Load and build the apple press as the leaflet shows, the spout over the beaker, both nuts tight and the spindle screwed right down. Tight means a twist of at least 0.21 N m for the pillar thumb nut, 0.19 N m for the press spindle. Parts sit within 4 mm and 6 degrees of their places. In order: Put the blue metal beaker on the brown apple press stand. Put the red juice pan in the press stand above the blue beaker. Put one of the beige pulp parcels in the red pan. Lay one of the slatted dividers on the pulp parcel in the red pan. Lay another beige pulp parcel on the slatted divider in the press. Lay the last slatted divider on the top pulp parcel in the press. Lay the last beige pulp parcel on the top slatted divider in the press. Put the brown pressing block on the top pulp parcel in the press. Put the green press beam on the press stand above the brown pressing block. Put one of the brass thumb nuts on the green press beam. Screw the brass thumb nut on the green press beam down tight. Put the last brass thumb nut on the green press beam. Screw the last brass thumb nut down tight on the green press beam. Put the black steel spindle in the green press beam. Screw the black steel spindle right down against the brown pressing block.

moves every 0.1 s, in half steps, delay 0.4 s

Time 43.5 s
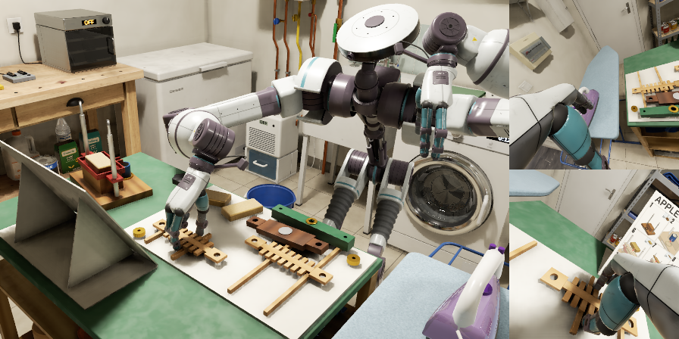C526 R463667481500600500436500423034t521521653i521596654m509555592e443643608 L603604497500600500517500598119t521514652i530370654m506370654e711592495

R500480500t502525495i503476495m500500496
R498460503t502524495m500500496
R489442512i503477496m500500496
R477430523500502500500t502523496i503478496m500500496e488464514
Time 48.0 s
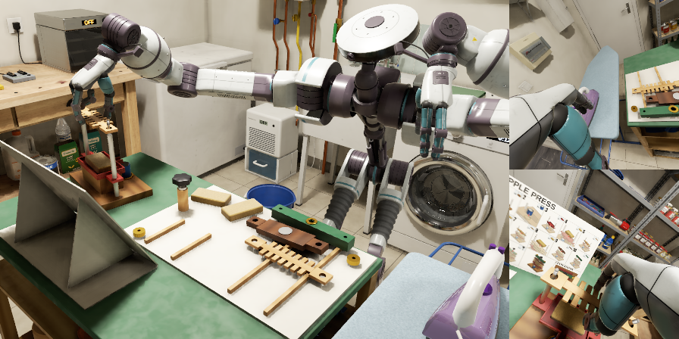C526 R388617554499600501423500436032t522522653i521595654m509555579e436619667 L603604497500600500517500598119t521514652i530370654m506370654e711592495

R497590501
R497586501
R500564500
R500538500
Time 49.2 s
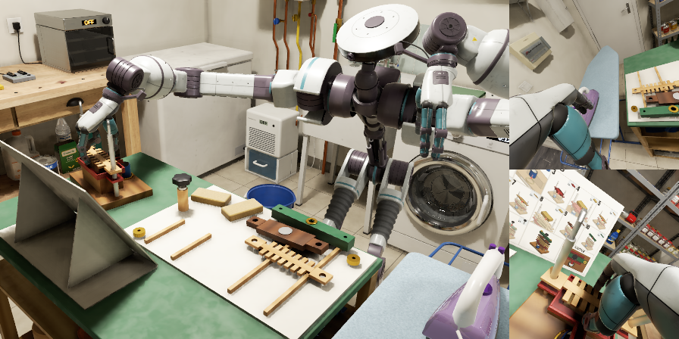C526 R388647554500600501423500436032t522522653i522594654m509555579e439624677 L603604497500600500517500598119t521514652i530370654m506370654e711592495

R500500500t500506500i501495500
Rt500499500i500501500
R502502501
Rt500499500
R500500500i500500499
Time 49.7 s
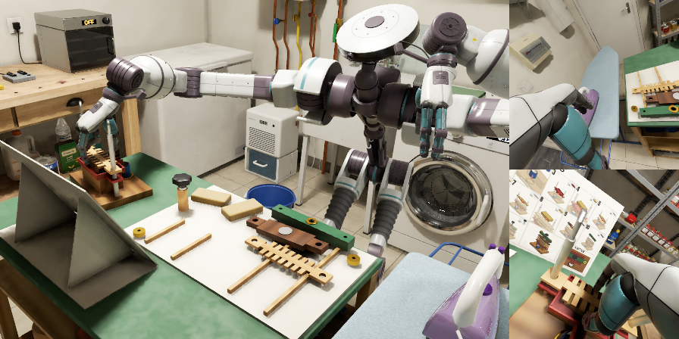C526 R388647554499600501423500436032t522522653i522595655m509555579e439624677 L603604497500600500517500598119t521514652i530370654m506370654e711592495

Rt500497500i500502500
Rt500492500i500507500m500499504
Rt500490500i500509501m500499508
Rt500493500i500506500m500498509
Rt500497500i500502500m500500508
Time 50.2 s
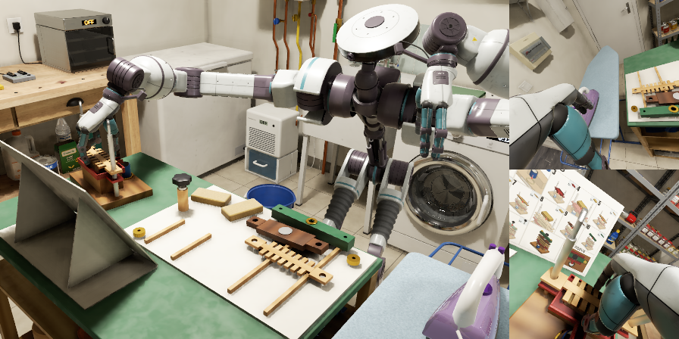C526 R388647554499600501423500436036t522520653i522597654m509555579e439624677 L603604497500600500517500598119t521514652i530370654m506370654e711592495

Rm500501506
Rm500501504
hold
R500496500e501492503
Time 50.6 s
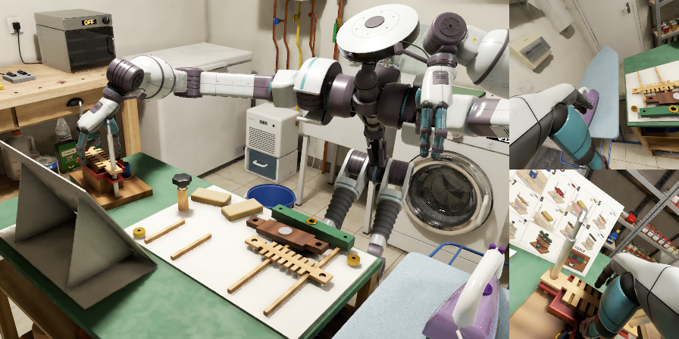C526 R388647554499600501423500436048t522511653i521605655m509554586e439624677 L603604497500600500517500598119t521514652i530370654m506370654e711592495

R501476498
R508456503
R533456519500496500500
R558464539500490500500t500502500i500498500
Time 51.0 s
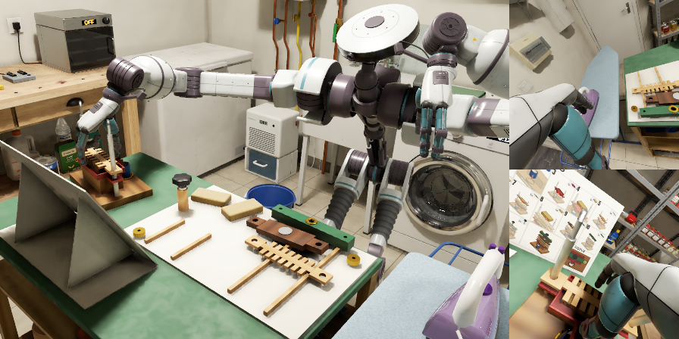C526 R388647554499600501423500436049t522510653i521605655m509554592e439624677 L603604497500600500517500598119t521514652i530370654m506370654e711592495

R575470553500486500500t499500500i500499500
R588478552500484500500t500506500i500493500m500500499
R599486528498480499500t500501500i500499500m500500501
R604492495499480497500i500499500
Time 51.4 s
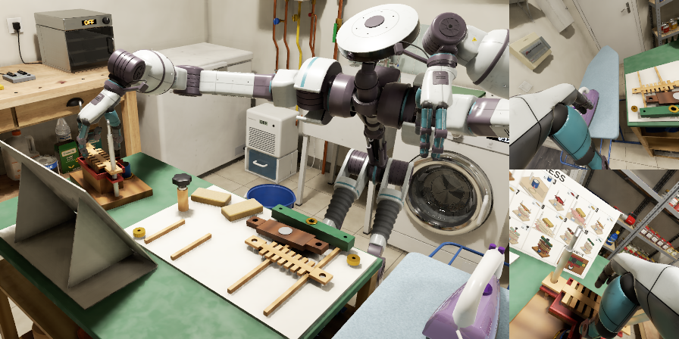C526 R391640555499600501424500435049t522510653i521605655m509554593e439622678 L603605496500600500517500598119t521514652i530370654m506370654e711592495

R596498461499480497500t500501500m500500501
R586502432501482498500i500499500
R582502420501482498500e472518423
R584500421499482497500
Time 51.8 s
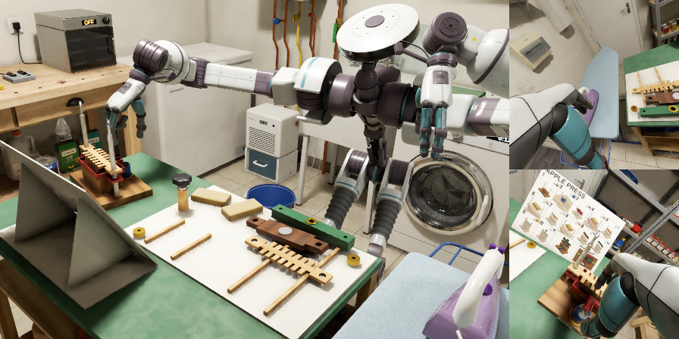C526 R410635565498600499433498426044t521514653i521601655m509554592e444618692 L603604497500600500517500598119t521514652i530370654m506370654e711592495

R591498433498482499500
R598500447498482499500
R603500465498484499500
R605504479498484499500
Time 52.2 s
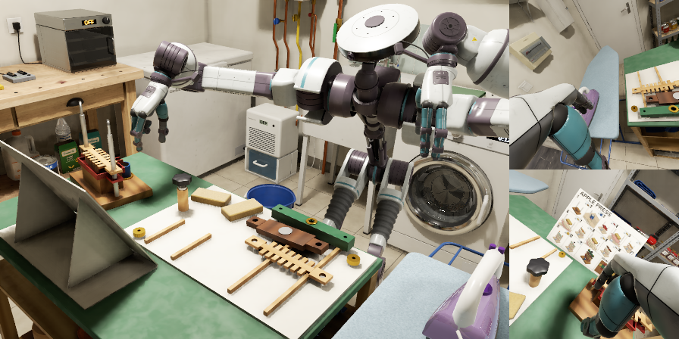C526 R429635552498600499443499418043t521514653i521601655m509554593e441620682 L603604497500600500517500598119t521514652i530370654m506370654e711592495

R605516486500482500500e493506474
R598534491500482500500e496506481
R572562493498488499500
R543586497
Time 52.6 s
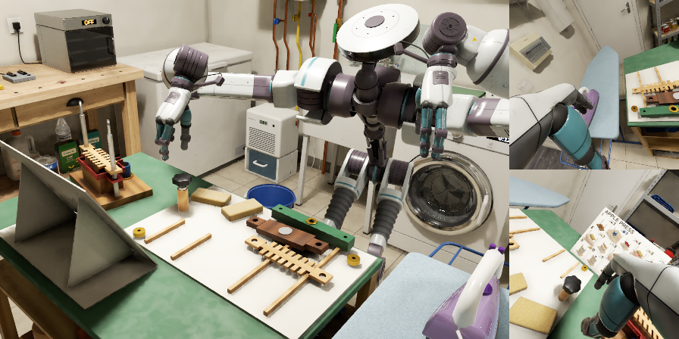C526 R450634540499600498454498411043t521514653i521601655m509554593e437624669 L603604497500600500517500598119t521514652i530370654m506370654e711592495

R517590499
R503578502
R499560502
R500542500
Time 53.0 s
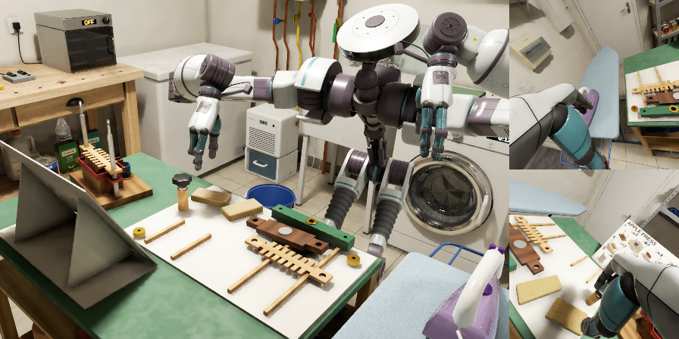C526 R470642537498600497465497406043t521514653i521601655m509554593e436626664 L603604497500600500517500598119t521514652i530370654m506370654e711592495

R500522500
hold
hold
hold
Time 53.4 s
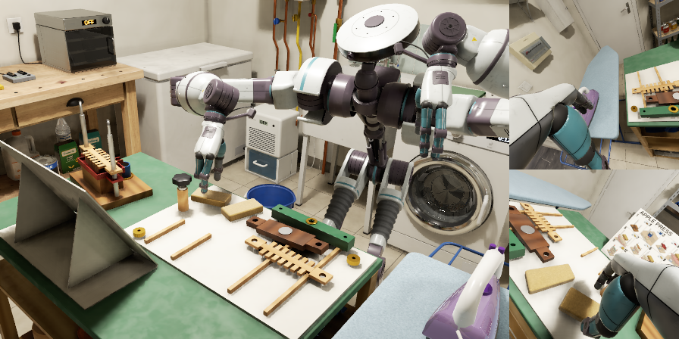C526 R472659537499600497465497406043t521514653i521601655m509554593e437630668 L603604497500600500517500598119t521514652i530370654m506370654e711592495

R500516500
R500530500
R502530501
R502522501t500501500i500498500
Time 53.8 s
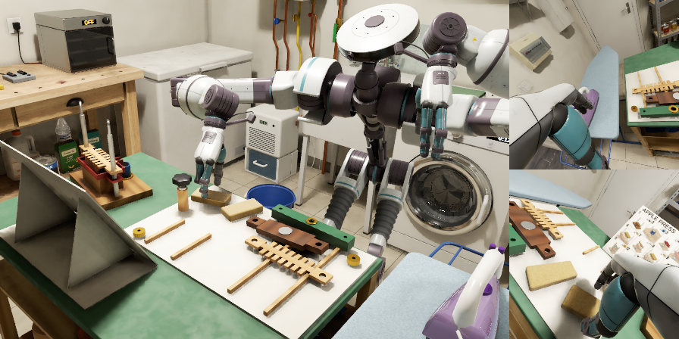C526 R472662537499600497465497406043t521514653i521601655m509554593e437631668 L603604497500600500517500598119t521514652i530370654m506370654e711592495

R500514500t500505500i500495500
R500508500t500508500i500492500
Rt500510500i500495500
Rt500504500i500495500
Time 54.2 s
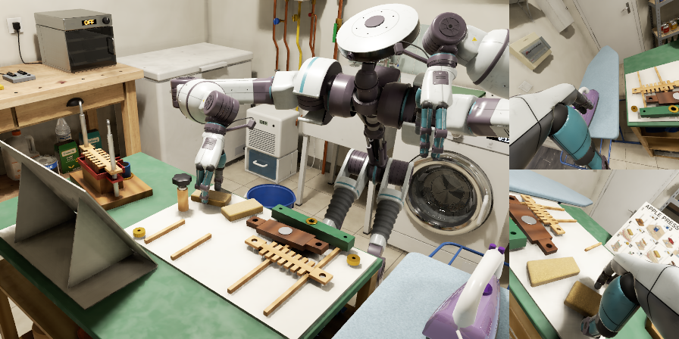C526 R472667538499600497465497406043t521514653i521601655m509554593e438632669 L603604497500600500517500598119t521514652i530370654m506370654e711592495

Rt500503500i499500500
Rt500506499i501492499m500500498
Rt501515497i502484497m500499496
Rt502522495i504477495
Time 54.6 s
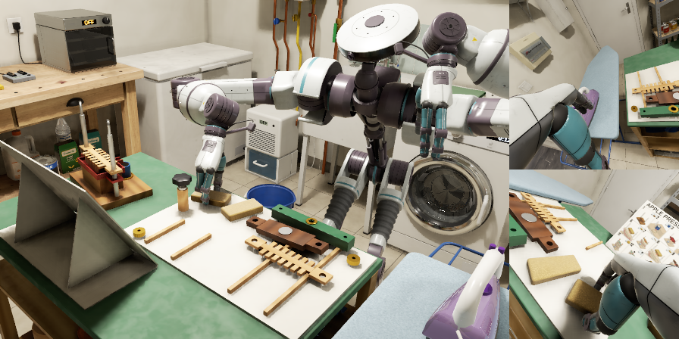C526 R472668538499600497465497406032t521522654i521594655m509554593e438632670 L603604497500600500517500598119t521514652i530370654m506370654e711592495

R500498500i503478496m500500496
R500482500t502523495i503477495m500500496e498488499
R501460498m500500496
R500440500m500500496
R500428500
R497412498m500500496
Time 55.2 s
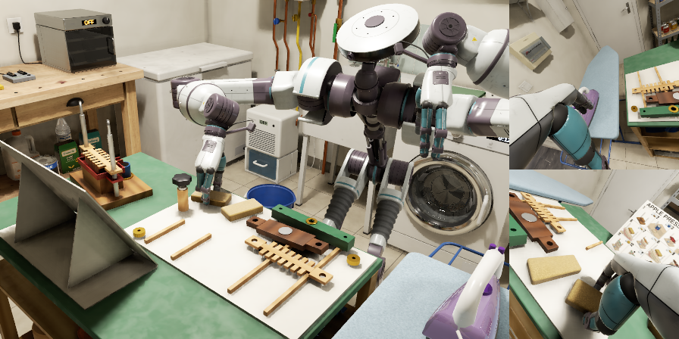C526 R472668538499600497465497406029t521524653i522592654m509554589e438632670 L603604497500600500517500598119t521514652i530370654m506370654e711592495

R491404499
R472406503503504499500m500500497
R448420506503508499500m500501498e497474498
R421450507500512500500
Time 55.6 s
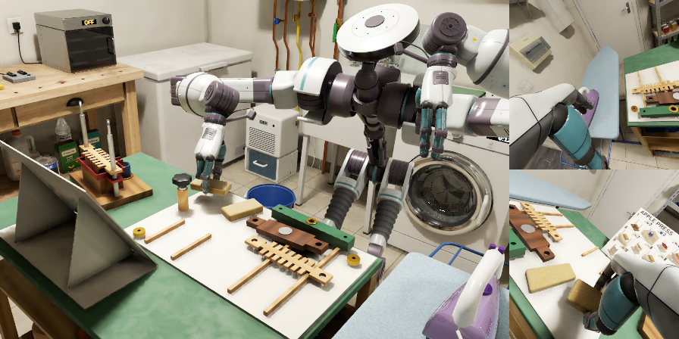C526 R472657537499600497465497406029t521524653i522592654m509554584e437629668 L603604497500600500517500598119t521514652i530370654m506370654e711592495

R400478510500516500500m500502498
R393496515500516500500
R395500524500516500500
R402498538499516502500
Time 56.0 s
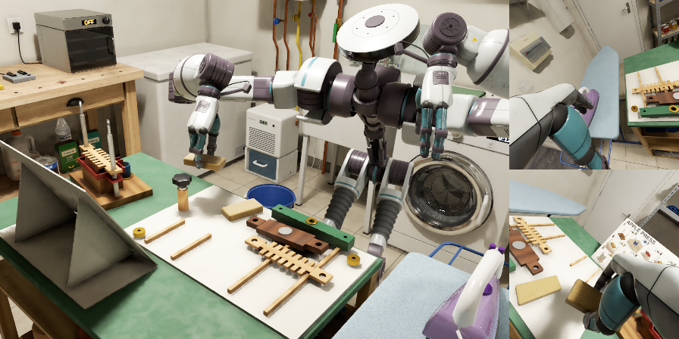C526 R466637538499600498463498407029t522524653i522592654m509554580e436625664 L603604496500600500517500598119t521514652i530370654m506370654e711592495

R410498553499516502500
R419500566499516502500
R425500573499516502500
R428502575502516501500
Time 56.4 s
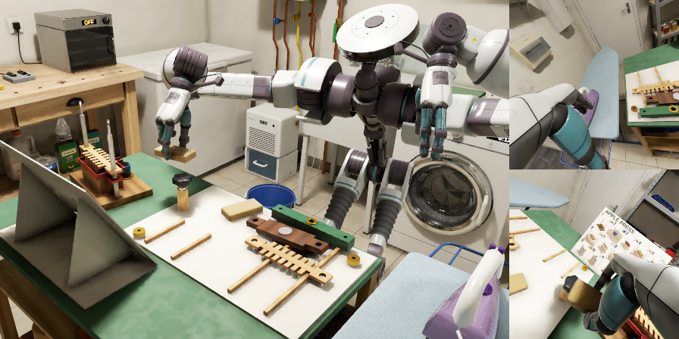C526 R444635542500600498452498412030t522524653i522592654m509556578e437623672 L603604497500600500517500598119t521514652i530370654m506370654e711592495

R425502565502518501500
R416508540499518502500
R408512508499518502500
R408514479502518501500
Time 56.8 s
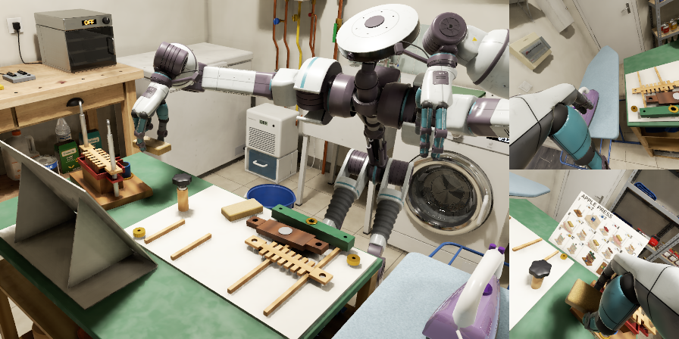C526 R426635555499600497442497419030t522524653i522592654m509556578e442620687 L603604497500600500517500598119t521514652i530370654m506370654e711592495

R417514459502516501500e473518436
R432512454502512501500
R446504462501510503500
R458504472501508503500
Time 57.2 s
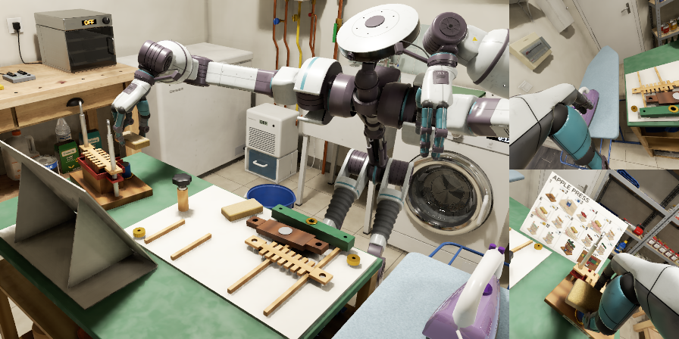C526 R408636565498600497432497427030t522524653i522592654m509556578e445617694 L603604497500600500517500598119t521514652i530370654m506370654e711592495

R470502480498506503500
R484502487
hold
hold
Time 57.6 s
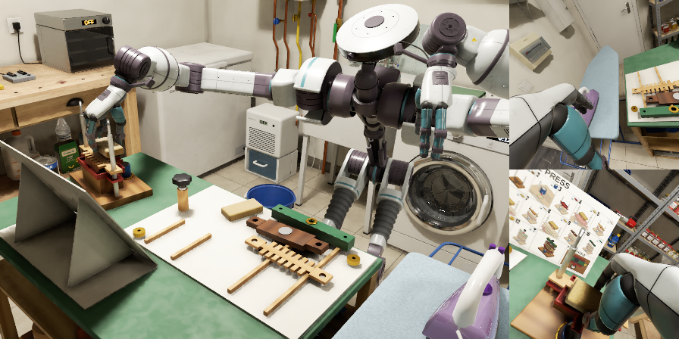C526 R392639557499600499425499434030t522524653i522592654m509556578e440621681 L603604496500600500517500598119t521514652i530370654m506370654e711592495

hold
R502504501498500503500
R502512504496500507500
R502512504
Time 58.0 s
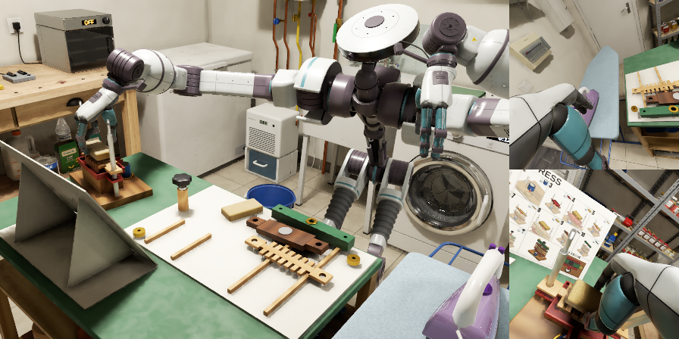C526 R388640554498600498423497436030t522524653i522592654m509556578e439623677 L603604497500600500517500598119t521514652i530370654m506370654e711592495

R502508501
R498506499
R498506499
R500504500
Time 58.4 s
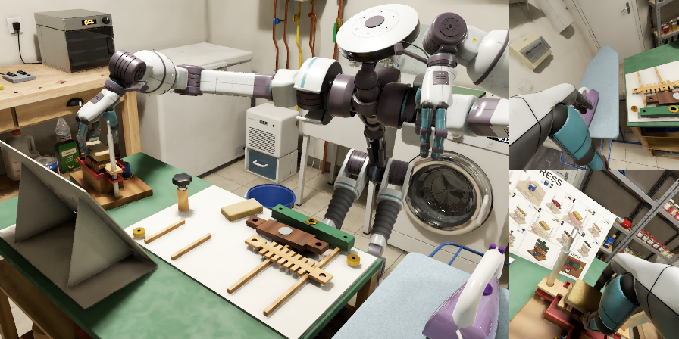C526 R388641554495600496423494436030t522524653i522592654m509556578e440622680 L603604496500600500517500598119t521514652i530370654m506370654e711592495

hold
hold
R500502500t501511498i502488498
Rt500501500i500499500
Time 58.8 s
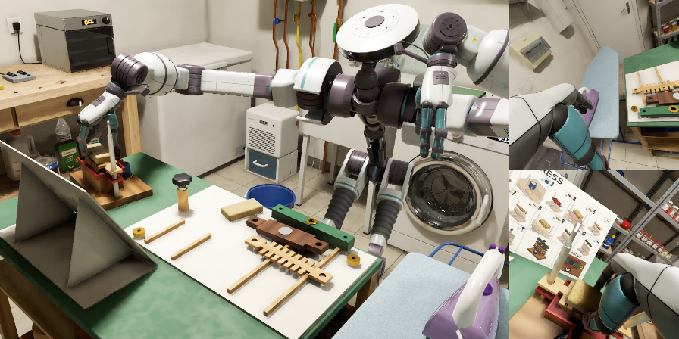C526 R388643554495600496423493436030t522524653i522592654m509556578e440622680 L603604496500600500517500598119t521514652i530370654m506370654e711592495

Rt500499500i500501500
hold
R499500502t500499500i500501500
R499494502t500499500
R500474500t500495500i500504500m500500501
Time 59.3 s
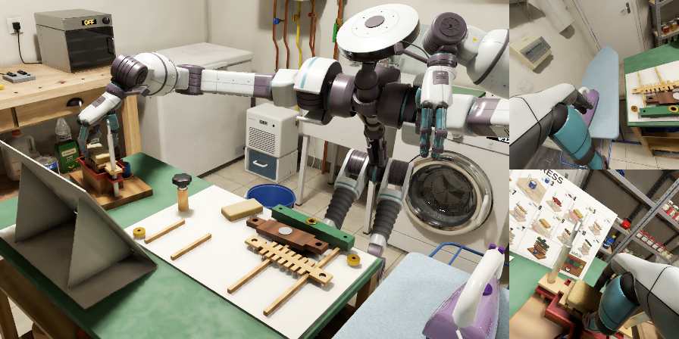C526 R388643554495600496423493436031t522523653i522593654m509556578e440622681 L603604497500600500517500598119t521514652i530370654m506370654e711592495

R500452500t500501500i500501500m500498515
R501430498t500505500i500496500m500498514
R501416498t501515498i502486498m500499507
R501400498t500502500i500499500m500501503
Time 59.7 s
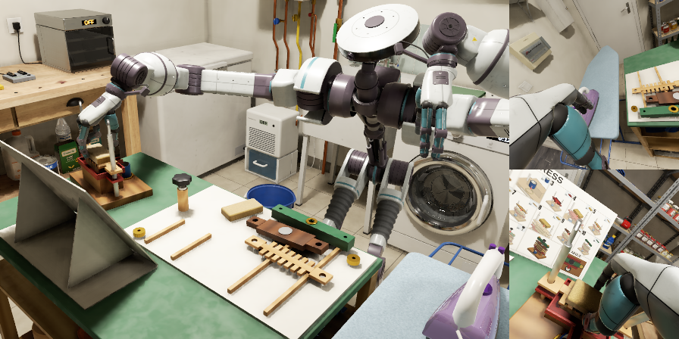C526 R388642555495600496423494436034t521522653i522595654m509556578e440622680 L603604497500600500517500598119t521514652i530370654m506370654e711592495

R505394496500500500500t500498501i500500501e490484455
R517398489i499503501e490480447
R531408480t500498500e490480443
R554436462502498501500e491486438
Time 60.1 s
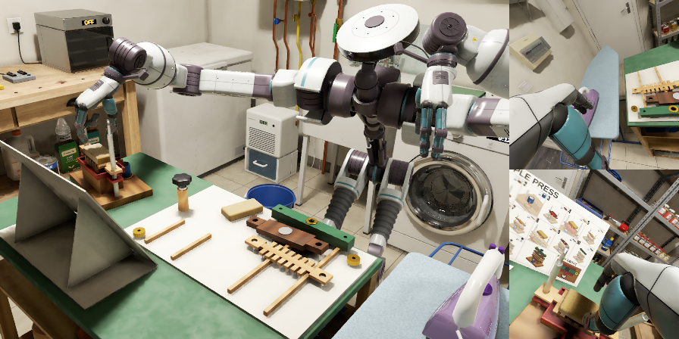C526 R388628554495600496423493436026t522526653i522591654m509554591e439622676 L603604497500600500517500598119t521514652i530370654m506370654e711592495

R576462447503496499500e492490437
R588486436e493494438
R589496435e495496439
R590500437501498498500e497496443
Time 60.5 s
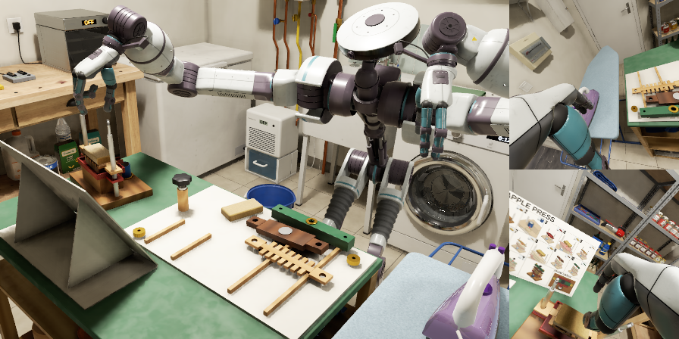C526 R391607552495600495424493436028t522525653i522591655m509555593e436618665 L603604497500600500517500598119t521514652i530370654m506370654e711591495

R589500442501496498500e499496444
R592500441e501496438
R595502441501496498500e502498436
R593500440
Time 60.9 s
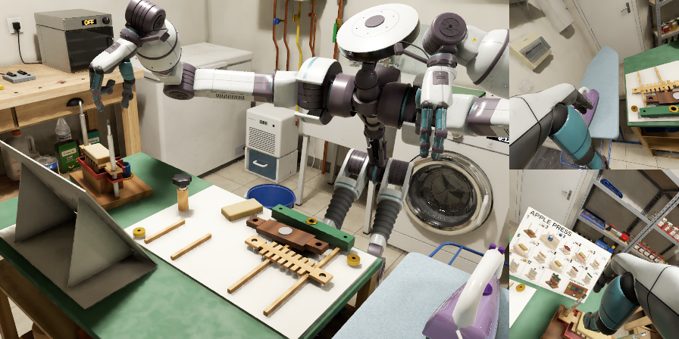C526 R409602539495600496425494435028t522524653i522591655m509555593e435616652 L603604496500600500517500598119t521514652i530370654m506370654e711592495

R592500439501496498500
R590498437e511488423
R589496439501498498500e513466434
R589496442501498498500e514448447
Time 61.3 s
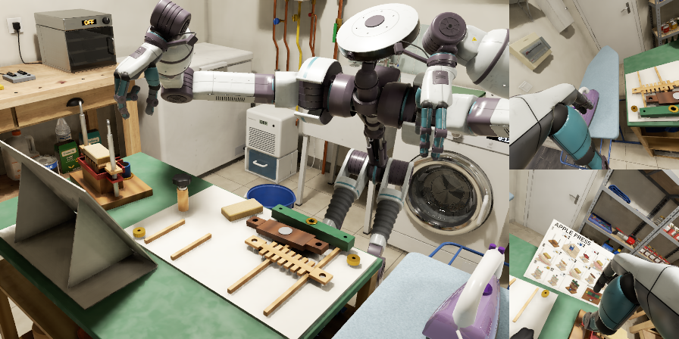C526 R429602526496600496426494433028t522524653i522591655m509555593e435615639 L603604497500600500517500598119t521514652i530370654m506370654e711592495

R591496443501496498500e516452448
R592500441e519456443
R590504440e522458438
R591512443501496498500e526470436
